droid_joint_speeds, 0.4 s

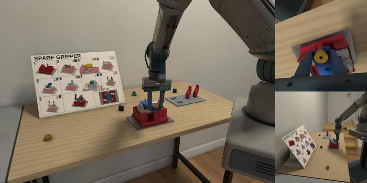R joints -51 49 -62 127 -115 -47 -6, 454 10 89, 1 0 -100, 76 64 0, 37. Torso joints 552. Base. Camera 171 670 415, 46 -82 -34, -87 -49 1

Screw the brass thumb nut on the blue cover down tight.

[0.26, -0.26, 0.37, -0.01, -0.32, 0.29, -1.91, 0.67, 0.001, 0.000, 0.000, 0.000]
